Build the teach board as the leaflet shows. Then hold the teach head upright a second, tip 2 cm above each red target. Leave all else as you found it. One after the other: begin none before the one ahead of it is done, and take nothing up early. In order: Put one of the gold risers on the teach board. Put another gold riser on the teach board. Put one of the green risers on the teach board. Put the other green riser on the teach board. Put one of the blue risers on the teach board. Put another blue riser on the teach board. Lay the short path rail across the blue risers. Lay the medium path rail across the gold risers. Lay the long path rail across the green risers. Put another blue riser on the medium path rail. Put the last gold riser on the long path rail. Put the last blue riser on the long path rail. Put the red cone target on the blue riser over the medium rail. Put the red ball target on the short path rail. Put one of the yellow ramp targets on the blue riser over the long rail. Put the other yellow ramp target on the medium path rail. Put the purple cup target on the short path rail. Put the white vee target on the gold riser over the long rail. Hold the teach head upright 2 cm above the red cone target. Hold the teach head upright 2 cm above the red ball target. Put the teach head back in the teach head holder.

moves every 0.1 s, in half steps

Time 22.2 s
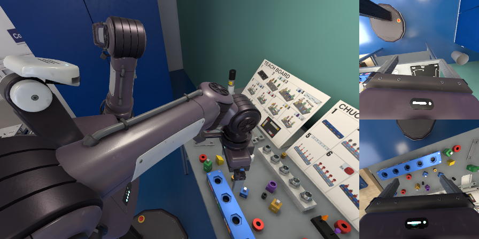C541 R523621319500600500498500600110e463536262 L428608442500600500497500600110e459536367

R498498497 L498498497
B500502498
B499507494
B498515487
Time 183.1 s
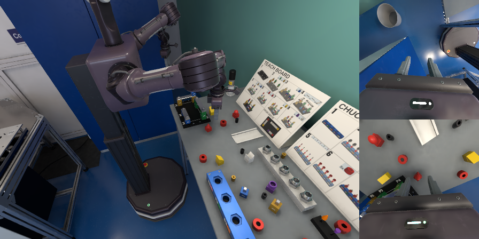C541 R531652415500600500478500403046e503556351 L461650583499600500477499403045e480550518

R531504402499516498500
R531506399499518498500
R530506400500518500500
R531506402500516500500
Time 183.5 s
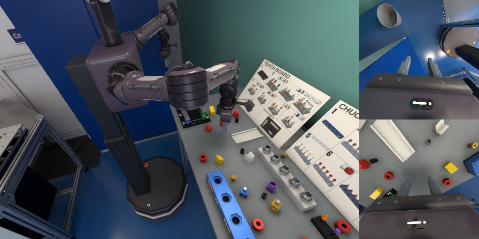C541 R538653393500600500465500406046e495560337 L461650583499600500477500403045e480550518

R531504404499516498500
R529504406497518500500
R529504408498518501500
R530504410500516500500
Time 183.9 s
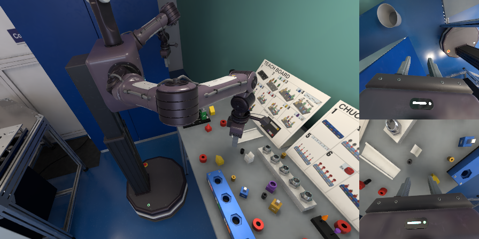C541 R545655372500600500453500412046e489564329 L461650582499600500477500403045e480550518

R530506407499516498500
R531504404499518498500e492504493
R531502404499518498500
R532502406499516498500
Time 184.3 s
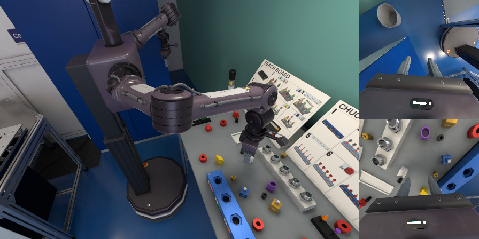C541 R553656351500600500442500419046e486566326 L461650582499600500477500403045e480550517

R529506406500516500500
R529506406500516500500
R530504407499516498500
R528504414497516500500
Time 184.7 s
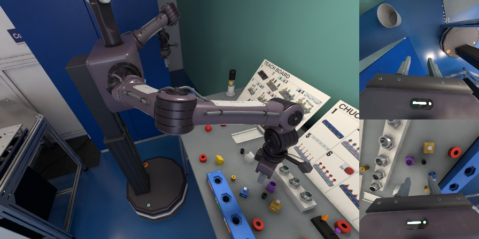C541 R560657330500600500432500427046e488567328 L461650582499600500477500403045e480550517

R525502426497514500500
R519502443499510498500
R515506456499508498500
R509518468499508498500
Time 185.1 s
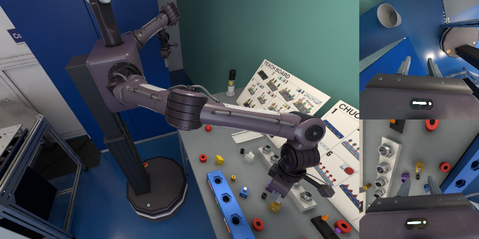C541 R565659316500600500426500433046e495570333 L461650582499600500477500403045e480550517

R505528476
R502536486500502500500
R501538494e520536520
R497528500
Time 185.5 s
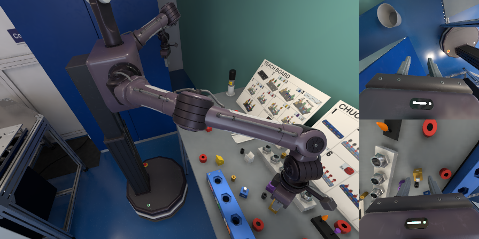C541 R567667312500600500424500435046e498576337 L461650582499600500477500403045e480550517

R496516501
hold
R497500502
hold
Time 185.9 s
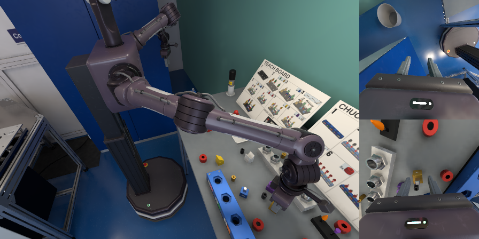C541 R567669312500600500424500435046e498578337 L461650582499600500477500403045e480550517

hold
hold
hold
R495496504
R494496505
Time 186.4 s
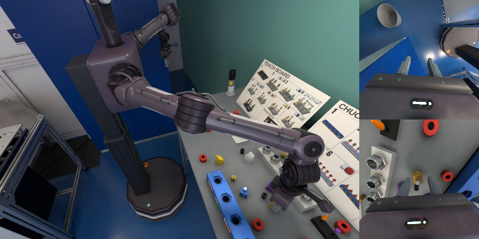C541 R567669312500600500424500435046e498578337 L461650582499600500477500403045e480550517

hold
hold
hold
R498510504
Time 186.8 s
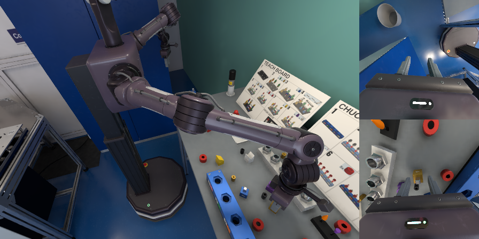C541 R567669313500600500424500435046e498577336 L461650582499600500477500403045e480550517

R498522507500498500500
R496528508
R496526508
R495526504
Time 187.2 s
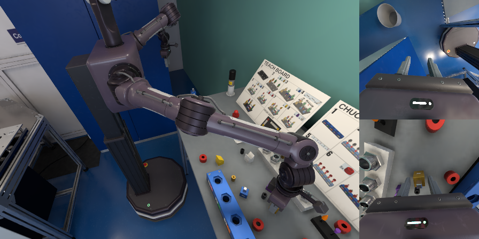C541 R567675314500600500425500434046e499580337 L461650582499600500477500403045e480550517

R495524504
R497514502
hold
hold
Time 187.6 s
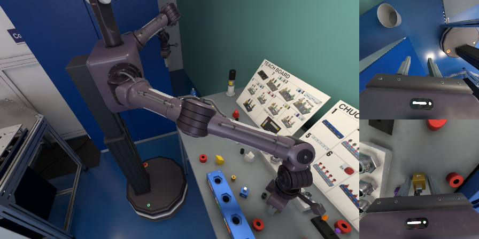C541 R567679314500600500425500434046e500583338 L461650582499600500477500403045e480550517

R496496501499498498460
R496498501499498498460
R496498501500500500460
hold
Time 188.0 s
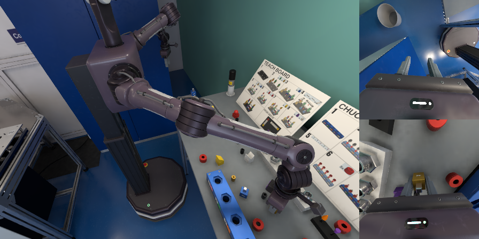C541 R567679314500600500425500433028e499582338 L461650582499600500477500403045e480550517

R497496502500500500468
hold
hold
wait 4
R497488502
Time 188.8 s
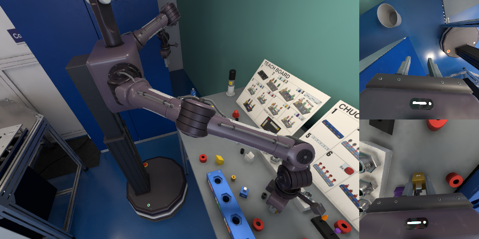C541 R567679314500600500425500433028e499582338 L461650582499600500477500403045e480550517

R497478502
R496462501
R496444501
R497432502
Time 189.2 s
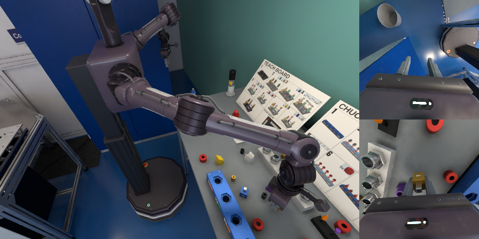C541 R567671314500600500426500433028e498578336 L461650582499600500477500403045e480550517

R493428508
R484434532500504500500
R474446562500506500500
R467466582500506500500
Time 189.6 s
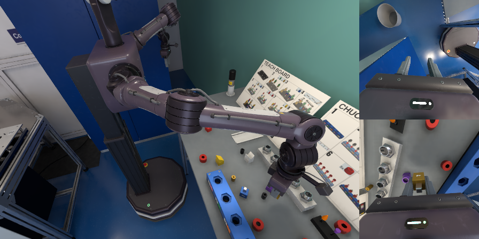C541 R564658321501600499424500435028e492571330 L461650582499600500477500403045e480550517

R466484591500508500500
R465490594501508502500
R464490595501508502500
R463492593500508500500
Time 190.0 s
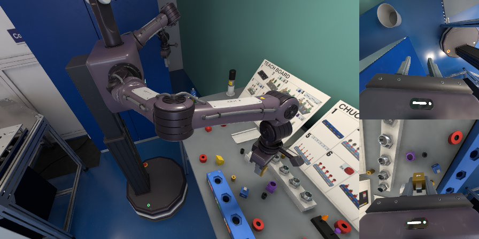C541 R558655338500600499421500439028e486570326 L461650582499600500477500403045e480550517

R463494590500508500500
R464492592503508500500e509488508
R465492594503508500500
R466492591500508500500e520484520
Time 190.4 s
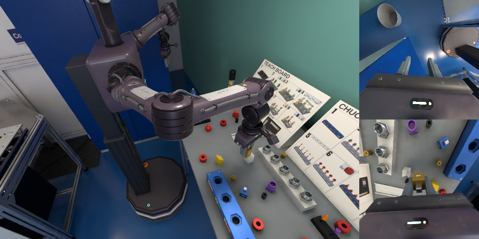C541 R551654359501600500417500444028e487569326 L461650582499600500477500403045e480550517

R466494588500508500500
R467490592501508502500e527476530
R464492592501508502500
R466490591500508500500
